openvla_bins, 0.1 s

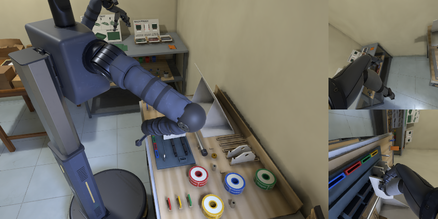R 19 124 1126, 68 44 59, -35 -50 79, 0, tips 16 39 124, 22 55 125, 4 53 125, -13 50 121, -28 52 110. L -265 -517 1319, 1 79 62, -67 46 -58, 96, tips 15 12 123, 21 -106 124, 4 -106 125, -13 -107 122, -28 -104 102. Base. Camera 891, -1 -79 -62

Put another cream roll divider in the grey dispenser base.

128 128 128 128 128 128 0 128 128 128 128 128 128 128 128 128 128 128 128 128 128 128 128 128 128 128 128 128 255 128 128 128 128 128 128 128 128 128 128 128 128 128 128 128 128 128 128
